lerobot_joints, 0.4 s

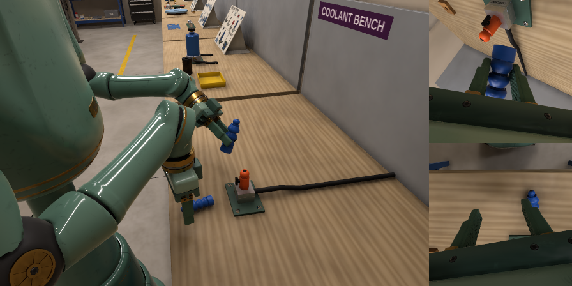R joints 12 19 -49 106 62 -121 84, 289 -100 944, 1 0 -100, -16 99 0, 62. L joints 2 12 -20 96 62 -55 -2, 438 61 996, 51 -66 -55, 54 75 -38, 31. Torso joints 549. Base. Camera 272 -537 1388, 17 82 -54, 97 -23 -3
{"right_j1.pos": 11.8, "right_j2.pos": 18.8, "right_j3.pos": -49.2, "right_j4.pos": 106.2, "right_j5.pos": 62.2, "right_j6.pos": -121.3, "right_j7.pos": 84.1, "right_grip.pos": 57, "left_j1.pos": 2.2, "left_j2.pos": 12.1, "left_j3.pos": -20.5, "left_j4.pos": 96.4, "left_j5.pos": 61.8, "left_j6.pos": -54.7, "left_j7.pos": -2.4, "left_grip.pos": 28, "t1.pos": 548.6, "forward.pos": 0.0, "left.pos": 0.0, "turn_left.pos": 0.0}

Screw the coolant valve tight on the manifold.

{"right_j1.pos": 11.3, "right_j2.pos": 19.2, "right_j3.pos": -49.5, "right_j4.pos": 106.2, "right_j5.pos": 61.6, "right_j6.pos": -120.4, "right_j7.pos": 83.5, "right_grip.pos": 57, "left_j1.pos": 7.0, "left_j2.pos": 12.8, "left_j3.pos": -27.0, "left_j4.pos": 92.1, "left_j5.pos": 68.6, "left_j6.pos": -48.6, "left_j7.pos": -22.1, "left_grip.pos": 0, "t1.pos": 548.6, "forward.pos": 0.2, "left.pos": 0.0, "turn_left.pos": 0.0}
